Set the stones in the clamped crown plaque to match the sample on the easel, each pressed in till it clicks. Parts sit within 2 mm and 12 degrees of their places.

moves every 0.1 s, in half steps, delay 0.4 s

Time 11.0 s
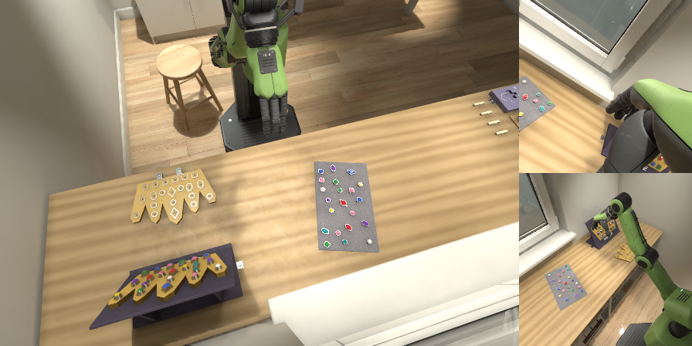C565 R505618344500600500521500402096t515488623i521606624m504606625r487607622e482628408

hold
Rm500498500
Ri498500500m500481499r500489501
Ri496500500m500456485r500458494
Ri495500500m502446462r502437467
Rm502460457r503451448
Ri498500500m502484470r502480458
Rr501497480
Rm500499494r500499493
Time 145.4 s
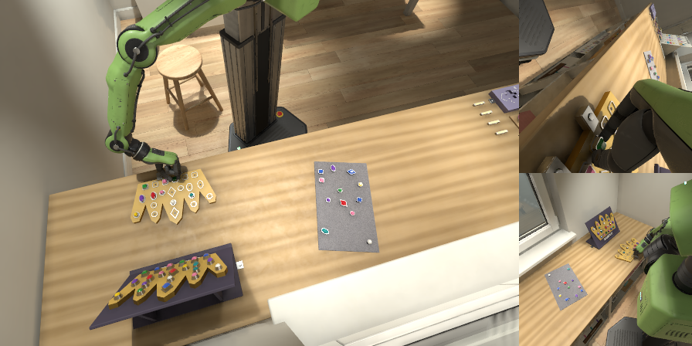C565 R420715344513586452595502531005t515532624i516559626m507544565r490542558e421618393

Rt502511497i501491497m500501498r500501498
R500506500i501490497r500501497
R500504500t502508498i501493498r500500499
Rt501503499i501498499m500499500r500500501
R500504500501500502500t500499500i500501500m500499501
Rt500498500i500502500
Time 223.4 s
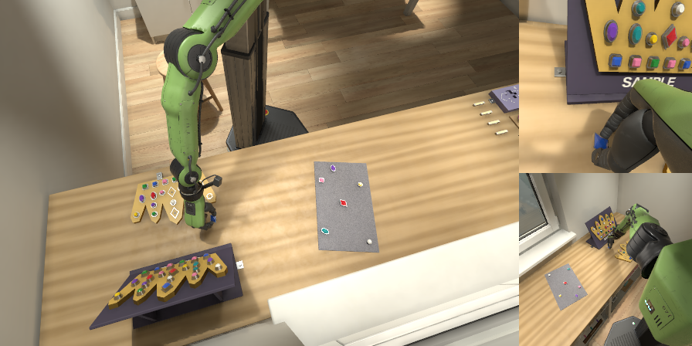C565 R454706303526596512469521407006t516533624i515563625m506545564r490542557e460600365

R427506538494524512500
R447508536495520511500
R462506530496514508500
R483502517498508504500
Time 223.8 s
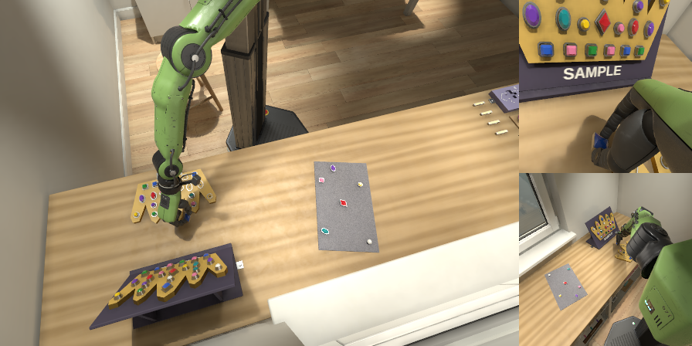C565 R431706307518598502448511416006t516533624i515563625m506545564r490542557e456602371

hold
hold
hold
hold
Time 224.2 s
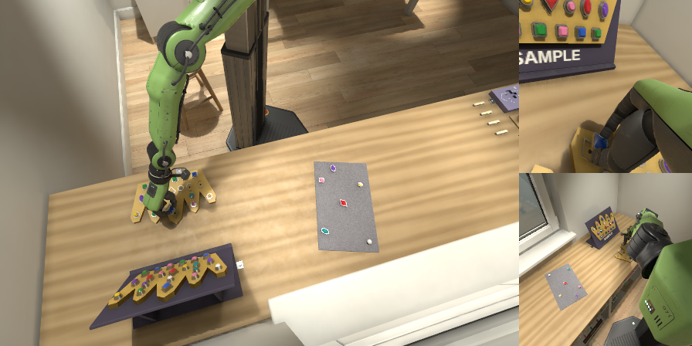C565 R422708313513599497438506422006t516533624i515563625m506545564r490542557e453603375

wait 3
R510508497498498501500
R518518494497496502500t500507498i501492498
R514522495496498501500
R503520498
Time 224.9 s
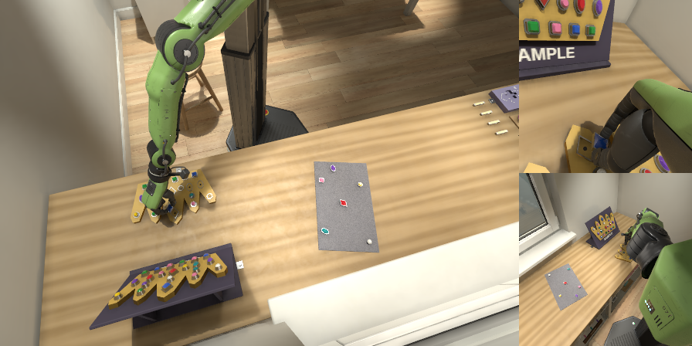C565 R422708313513599497438506422006t516533624i515563625m506545564r490542557e453602374

R499516498497498500500
R499512498
R500508500497500500500
R500508500
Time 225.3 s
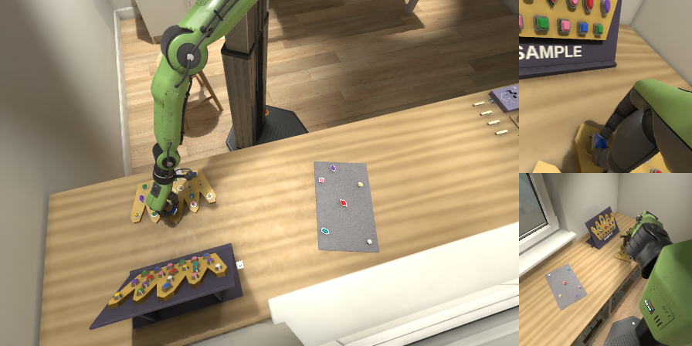C565 R424712312512599495439504421006t516533624i515563625m506545564r490542557e455607376

R500506500
R500506500
hold
hold
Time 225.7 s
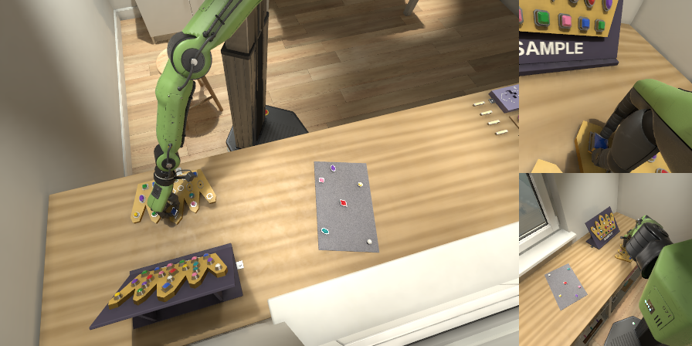C565 R424714312513599494439503421006t516533624i515563625m506545564r490542557e456611377

hold
R500492500t500503499i500496499
R502482499t500501500i500501500
R512470486501500502500t500498500i500501500
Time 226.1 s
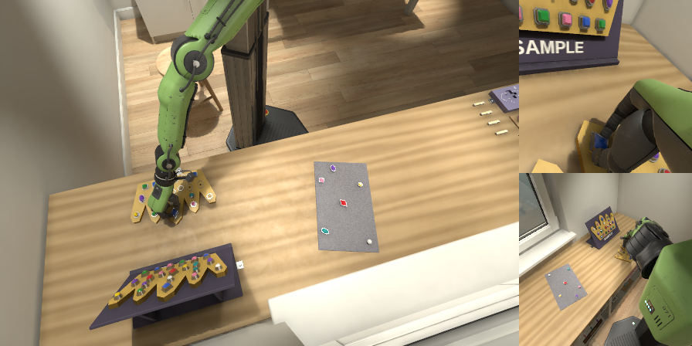C565 R424715312512599494439503420006t516533624i515563625m506545564r490542557e457613377

R531462471498498504500t500495500i500504500m500500501
R557464456495496504500t500494500m500499505r500499504
R577474449493494500500t500495500i500503500m500500504r500498506
R592488456492494499500t500496500i500502500m500501504r500498506
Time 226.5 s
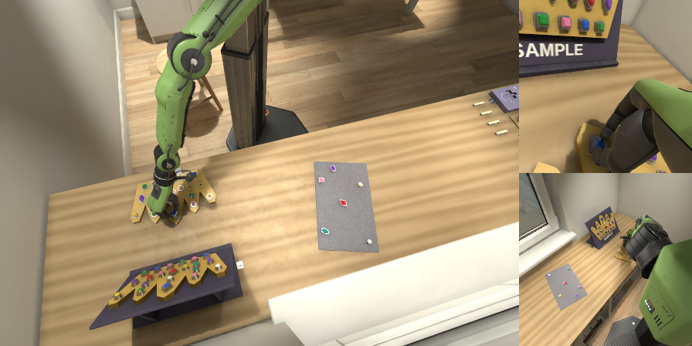C565 R426710310512599494439503421007t516533624i515564625m506545564r490542557e455608375

R597498470492494499500m500501504r500499505
R601504483492496499500m500500502
R604504494493496497500m500500502
R607504501495494496500m500500502
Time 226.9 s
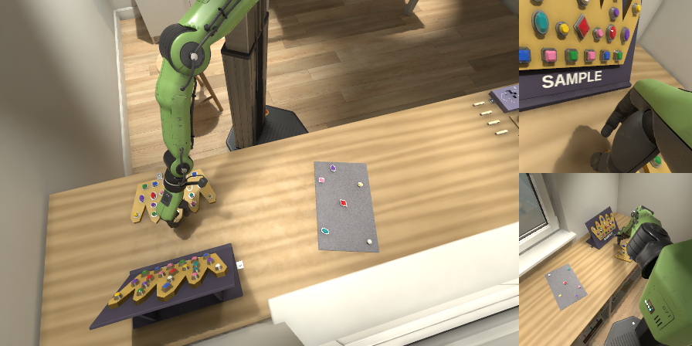C565 R440706301511599490442499418014t515527624i515568625m506544569r490540563e458600367

R605504508495494496500
R605504513495496496500
R605504518494496495500m500499501
R606502517494496495500
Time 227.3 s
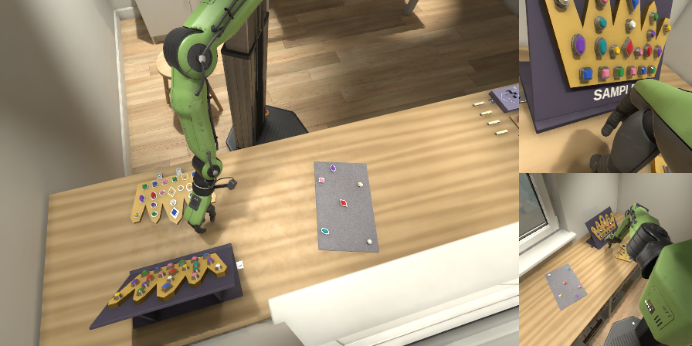C565 R464707299513598485446495416016t515526624i515568625m506544572r490540566e462598362

R605500515495496496500m500499501
R605502508495496496500m500500501
R603502499495496494500
R604502494495496494500
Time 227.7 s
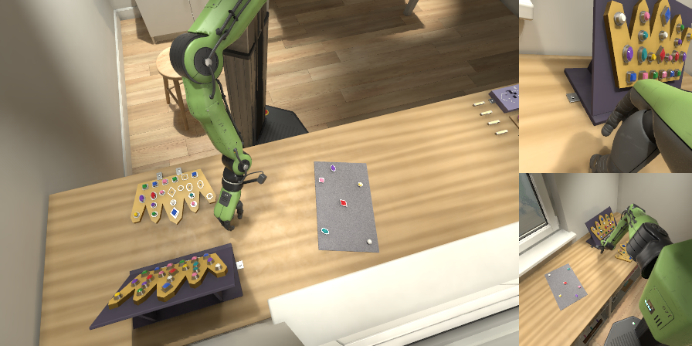C565 R484707302516597481447493415015t515526624i515568625m506544573r490540566e465600361

R605502491496496495500
R606502490498496494500
R606500490
R605498488499498496500
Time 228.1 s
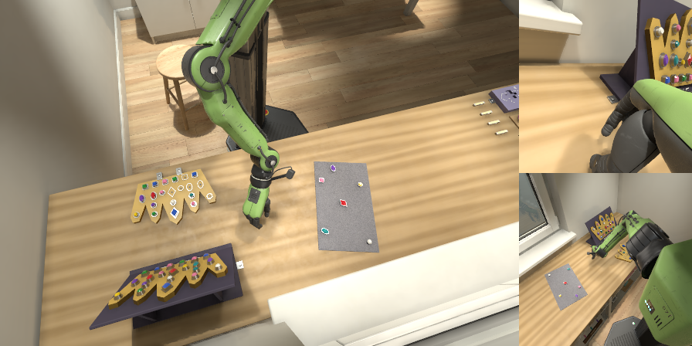C565 R506708302520595478450491414015t515526624i515568625m506544574r490540566e469610363

R604498487502496496500
R596498490502496496500
R584500493505498496500
R563502494
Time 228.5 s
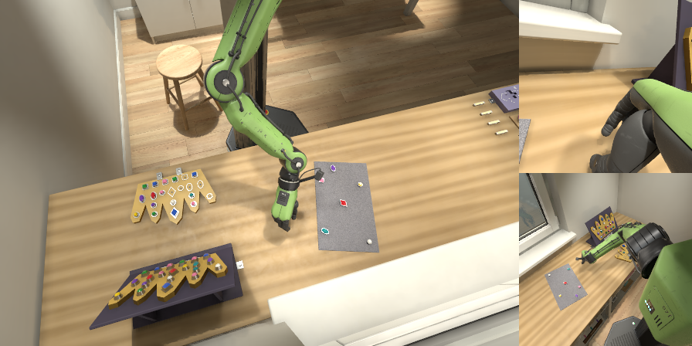C565 R529708300524595478451492413015t515526624i515568625m506544574r490540566e479623366

R542504497504498499500
R522502499
R507500500
hold
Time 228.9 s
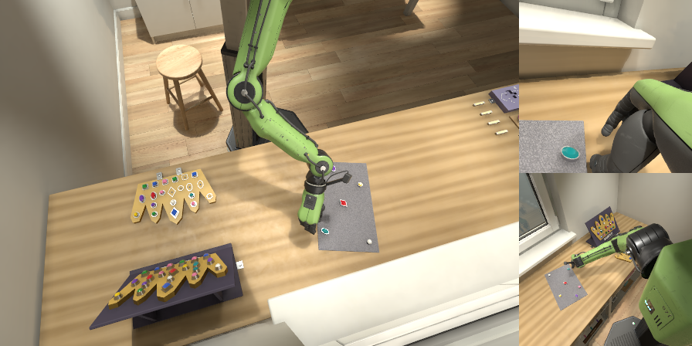C565 R548709298526595481453495412015t515526624i515568625m506544574r490540566e491632368

hold
hold
hold
hold
R499500498
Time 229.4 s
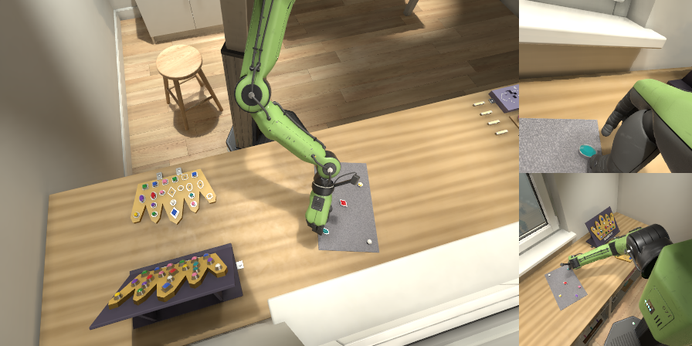C565 R550709298526595481453496412015t515526624i515568625m506544574r490540566e494633368

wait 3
R511514492503498500500
R523528484506496501500
R521530488506496501500
R508524497504498499500t500501501i500498500
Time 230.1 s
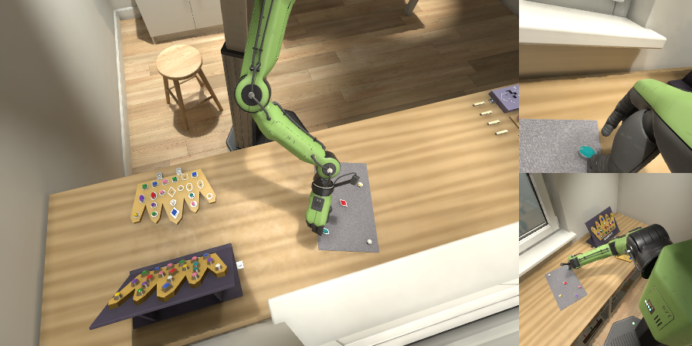C565 R549709298526595481453495412015t515526624i515568625m506544574r490540566e494633368

R498516501t500503500i500496499m500500499
R497512502503500500500t500501500i500498500m499500500
R498506501t500503499i500497499m500500499
Rt499499500i499502500m500500501
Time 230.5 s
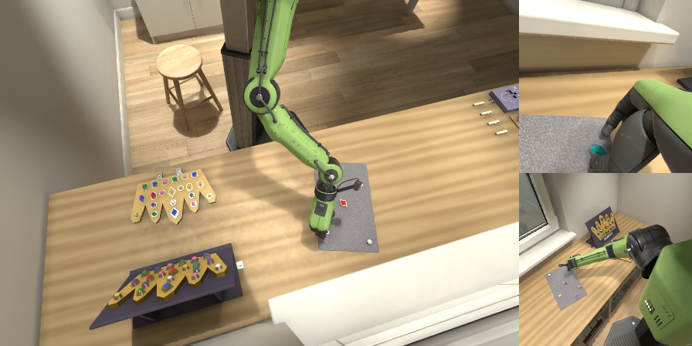C565 R553715296526595485455498411015t515526624i515568625m506544574r490540566e501636369

Rt500503500i500497500m500500499
Rt500505499i500496499m500500497r500500497
Rt500505499i501495499
Rt500506499i500495499m500500497r500500497
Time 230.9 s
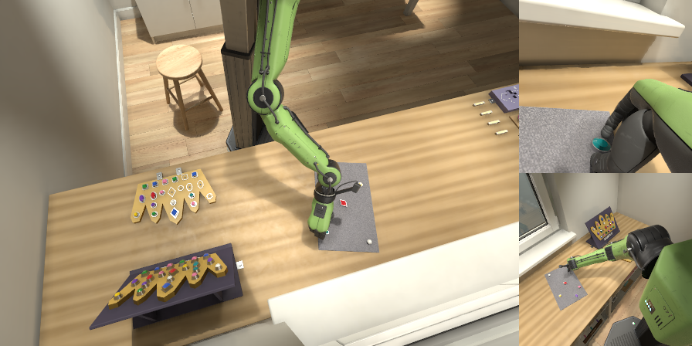C565 R553717296526596486455499411011t515528624i515565625m506543574r490540566e502637370

Rt500503500i500498500m500500497r500500497
Ri500498500m500500497
Rt500504499i501496499m500500497r500500497
Rt500505499m500500497r500501498
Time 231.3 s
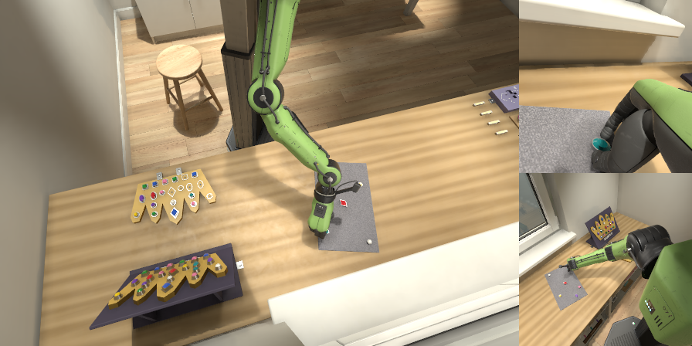C565 R553717296526596486455499411006t516532623i516562624m506543570r490540563e502637370

Rt500504499m500501498
Rt500502500i500499500r500502499
Rm500500501r500501500
Rr500500501
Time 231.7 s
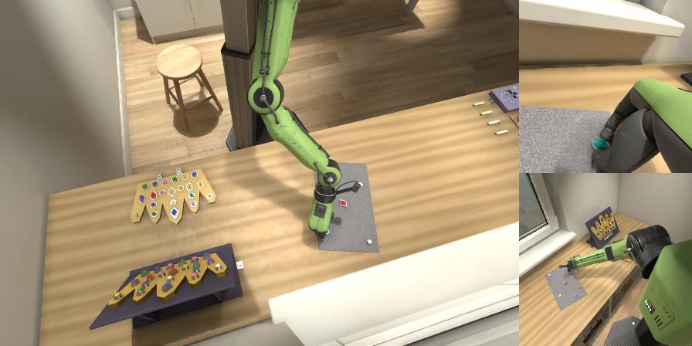C565 R553717296526595486455499411005t516532624i516561624m506544567r490540560e502637370

R499496498i500497500m500500502e503492500
R499484498r500500501e503480500
R499466498t500503499m500500501r500500501e500466500
R500450500t500504499i500496499e496456498
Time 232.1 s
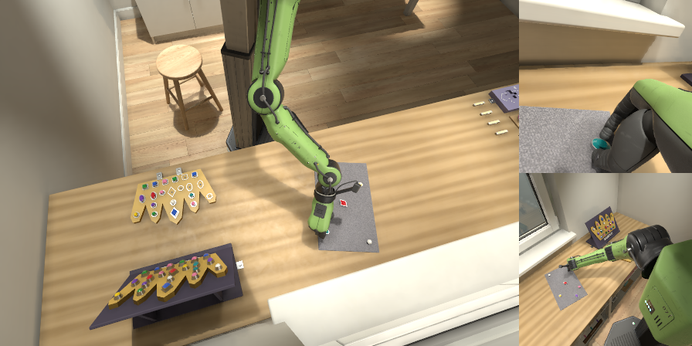C565 R553717296526595486455499411006t516532624i516562625m506544566r490542559e502637370

R500442500e493450497
R500442500e493450497
R498448501e494452499
R500454500e500454500
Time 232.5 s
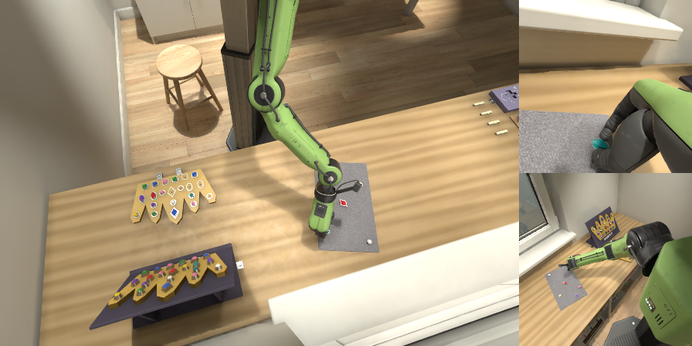C565 R552712296526596486455499411005t516533624i516561625m506544568r490542560e502630370

R500464500e507458503
R500480500e507472503
hold
hold
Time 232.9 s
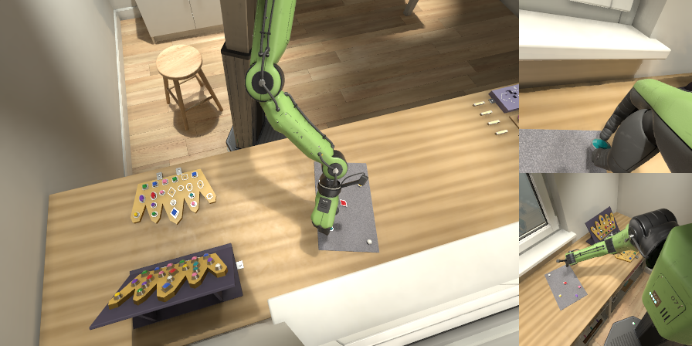C565 R552700296526595485455498411005t516533624i515561625m506544568r490542560e501620369

hold
hold
R498498501
R484502505500504500500
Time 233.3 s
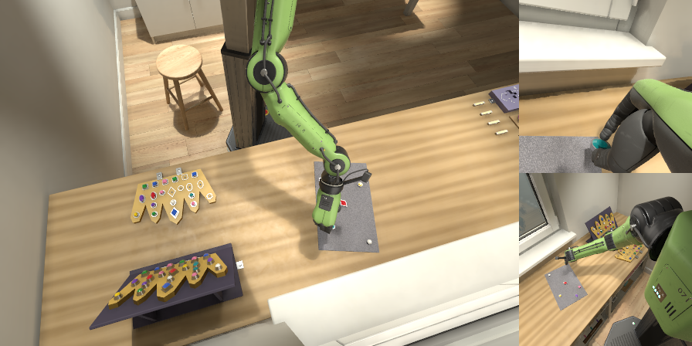C565 R552697296526596486455499411005t516533624i515561625m506544568r490542560e502616370

R466508507500506500500
R443514514500508503500
R424516518500510503500
R410518523500514503500
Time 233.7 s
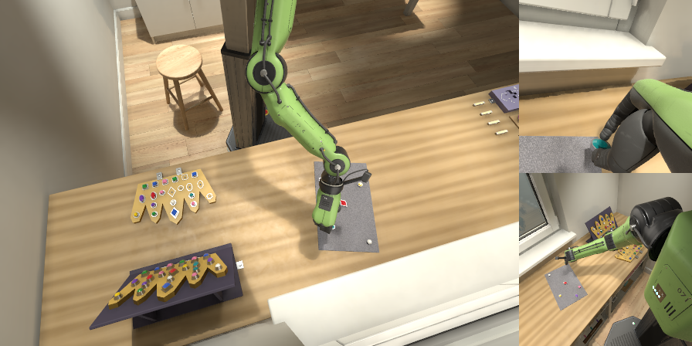C565 R551697296526596486454499411005t516533624i515561625m506544568r490542560e501616370

R406518526500514503500
R404518528500516503500
R404518528501516504500
R404516528501516504500
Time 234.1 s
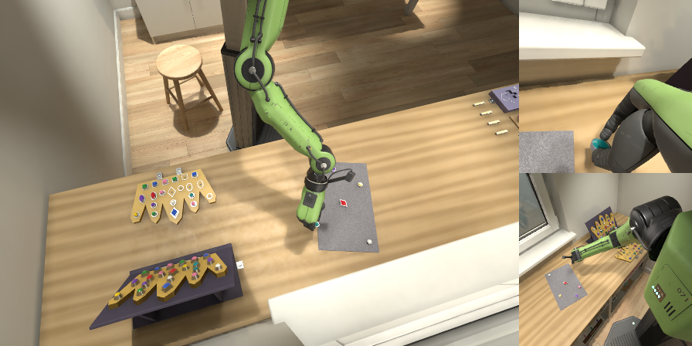C565 R536700299523596484448498415005t516533624i515561625m506544568r490542560e492614371

R401514527500514503500
R401512530500514503500
R401510534500516503500
R401508534501516504500
